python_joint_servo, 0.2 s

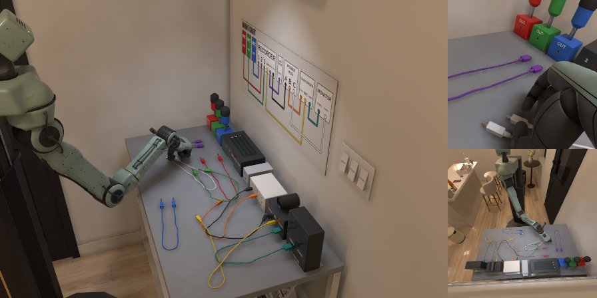R joints -50 24 90 13 -74 13, 441 558 816, -24 25 -94, 72 70 0, 10, tips 22 36 129, 24 77 131, 7 53 89, -14 48 80. Torso joints 566. Base. Camera 612 -1149 1894, 3 85 -52, 100 -4 -1
arm.servo_j([-0.868, 0.418, 1.563, 0.225, -1.294, 0.231])
arm.gripper.move(0.010)
arm.move_thumb(0.022, 0.036, 0.129)
arm.move_index(0.024, 0.077, 0.131)
arm.move_middle(0.007, 0.053, 0.089)
arm.move_ring(-0.014, 0.048, 0.080)
torso.move(0.566)
base.move(0.000, 0.000, 0.000)

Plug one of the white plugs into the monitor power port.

arm.servo_j([-0.868, 0.426, 1.545, 0.226, -1.296, 0.232])
arm.move_index(0.023, 0.077, 0.131)
arm.move_ring(-0.014, 0.048, 0.079)
